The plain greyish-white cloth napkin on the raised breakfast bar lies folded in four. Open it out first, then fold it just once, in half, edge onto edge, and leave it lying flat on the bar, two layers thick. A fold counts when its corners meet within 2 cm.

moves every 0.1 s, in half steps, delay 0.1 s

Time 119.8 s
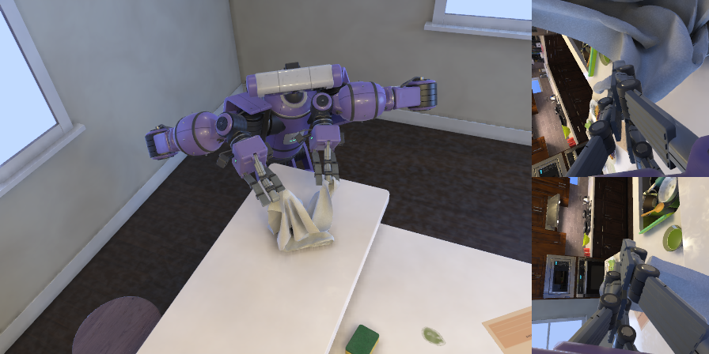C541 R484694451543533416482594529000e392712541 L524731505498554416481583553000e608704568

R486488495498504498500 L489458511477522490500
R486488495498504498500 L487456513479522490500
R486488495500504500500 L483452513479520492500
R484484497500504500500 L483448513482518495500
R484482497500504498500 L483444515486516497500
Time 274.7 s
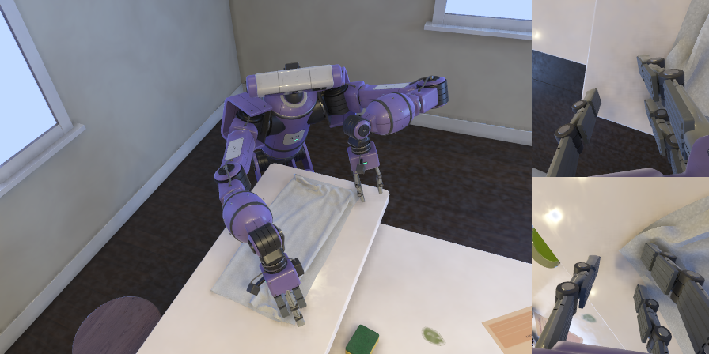C541 R492768413524593474472533590050e450729507 L562768527520597484402520501051e622711581

hold
hold
L498494496
L497486490502500502500
L492482477505498506500
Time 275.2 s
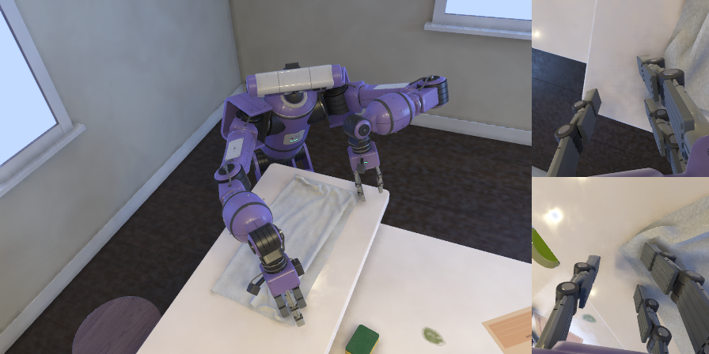C541 R492768413524593474472533590050e450729507 L563768527520597485402520501051e622711581

L489484465507498511500
L486492455509498513500
L484502453511496515500
L485512457509496513500
L487516465507498509500
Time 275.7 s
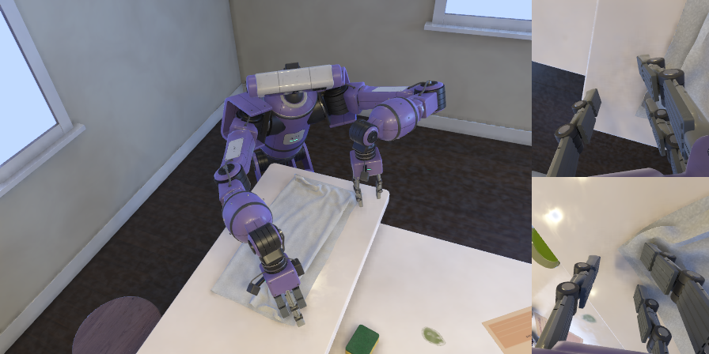C541 R492768413524593474472533590050e450729507 L559765517509599494400509499051e618712575

L492518479504500506500
L497518490
L500514498
L500510500500500500500
hold
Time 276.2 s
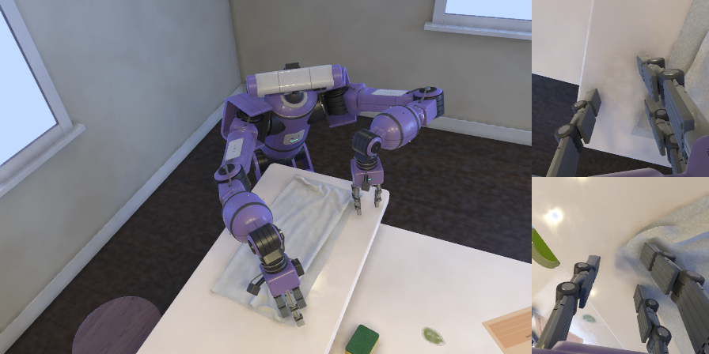C541 R492768413524593474472533590050e450729507 L557770513505600497400505499051e616715571

hold
hold
R500502502 L500502502
L502502504
R500502502 L504502506
L505502510
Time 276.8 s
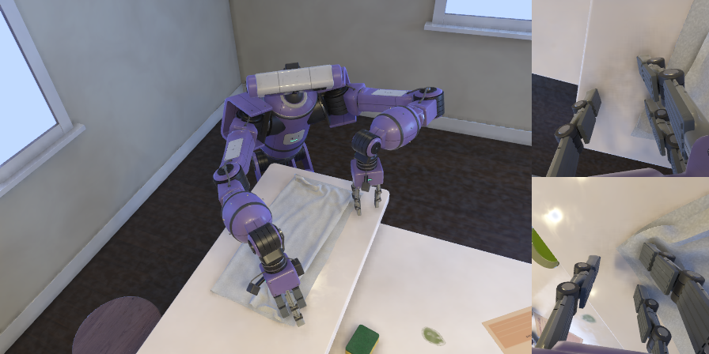C541 R492768413524593474472533590050e449729507 L558770513505600497400505499051e617716572

L507500515
L509500517
L509502515
L507502515
L505500512
